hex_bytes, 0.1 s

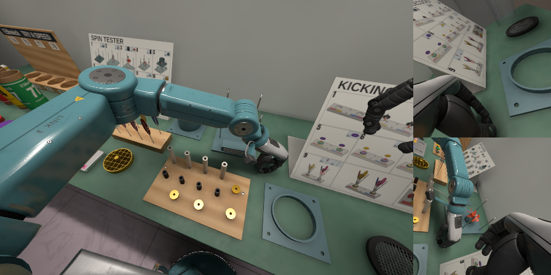R 297 165 147, 0 100 0, -48 0 88, 30, tips 15 25 124, 21 69 125, 4 70 125. L 193 406 212, 1 99 -14, -100 0 -8, 5, tips 15 -32 125, 16 -60 126, 7 -44 68. Base. Head 12 49. Camera 423, 0 76 65, 100 0 0

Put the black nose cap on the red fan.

800800800800800800B028008008008008008008008008008078027F27F4732809FFF800800800800800800800800800800800800800800
